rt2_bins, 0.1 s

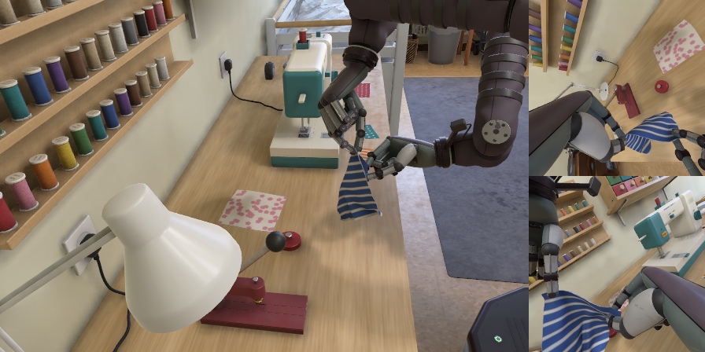R 643 73 173, 77 55 -33, 60 -79 9, 0, tips 15 34 140, 15 45 142, 7 37 67, -9 35 58, -22 34 53. L 671 124 269, -33 43 -84, -91 -38 16, 0, tips 14 -37 140, 15 -47 142, 7 -37 65, -9 -36 58, -23 -35 52. Camera 677 841 674, 20 -81 -55, -98 -19 -8

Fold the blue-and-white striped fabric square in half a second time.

0 127 123 127 122 132 137 254 128 128 128 128 128 128 128 129 127 128 128 128 128 128 128 126 127 125 121 122 124 255 128 128 128 128 128 128 128 128 128 128 128 128 128 128 128
